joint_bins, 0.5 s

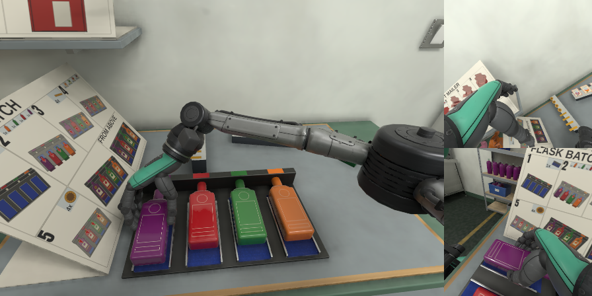R joints 91 17 -89 79 125 -68 -30, 410 100 61, -45 0 -89, -3 100 1, 52, tips 14 12 124, 22 79 126, 4 79 125, -12 79 122, -28 78 109. L joints 140 24 -84 72 82 -90 47, 560 80 482, 22 0 -98, -98 0 -22, 96, tips 15 12 123, 21 -106 124, 4 -106 125, -13 -107 122, -28 -104 102. Torso joints 229. Base. Head -6 29. Camera 153 -9 425, 80 -9 -60, -10 -99 1

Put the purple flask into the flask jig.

125 129 128 127 128 127 126 98 128 128 128 128 128 128 128 129 129 128 128 128 128 127 128 128 128 128 128 128 128 128 255 128 128 128 128 128 128 128 128 128 128 128 128 128 128 128 128 128 128 128 128 128
